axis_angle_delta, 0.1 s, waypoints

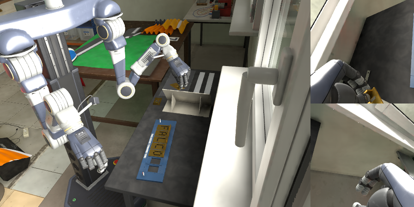R 439 -246 966, 4 0 -100, 99 -14 4, 20, tips 15 29 124, 23 65 125, 7 65 125, -10 40 66, -22 39 60. L 354 365 922, 6 16 -98, -94 35 0, 0, tips 15 -40 125, 23 -55 126, 6 -54 126, -11 -43 56, -22 -42 51. Base. Camera 961 -536 1579, -54 62 -57, 78 62 -7

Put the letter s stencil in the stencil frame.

right position: 0.0 0.2 0.1; rotation: -0.36 -0.07 0.93 0.5; gripper: 2.1; thumb: 0.0 -0.1 0.0; index: 0.0 0.1 0.0; ring: 0.0 0.0 0.0; little: 0.0 0.0 0.0
left position: 0.0 0.2 -0.1; rotation: -0.97 0.24 -0.04 0.2; gripper: 0.1; thumb: 0.2 -1.6 -0.6; index: -0.2 0.8 -0.3; middle: 0.0 0.7 -0.4; ring: 0.0 0.0 0.0; little: 0.1 0.1 0.0
base: 0.1 -3.0 0.4
